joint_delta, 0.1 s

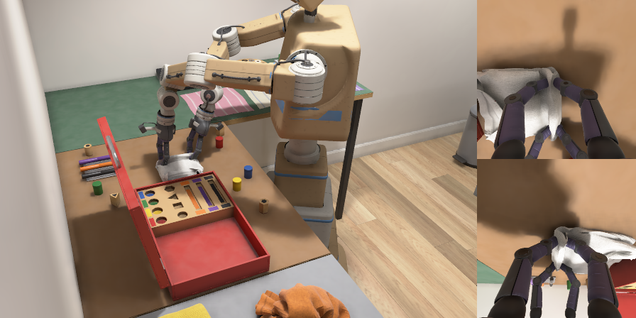R joints 78 -10 -100 76 -65 -28 51, 397 56 19, 32 20 -93, -51 86 1, 5, tips 0 -3 145, 0 18 145. L joints 92 -9 -125 55 -62 10 -82, 487 108 20, 15 9 -98, 51 -86 0, 4, tips 0 2 145, 0 -19 144. Torso joints 502. Base. Camera 75 1399 905, 9 -83 -55, -99 -12 1

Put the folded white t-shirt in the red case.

R499496498495499501500495t500517490i500476490 L496503500501505496500496t500484491i500523491 B500500500
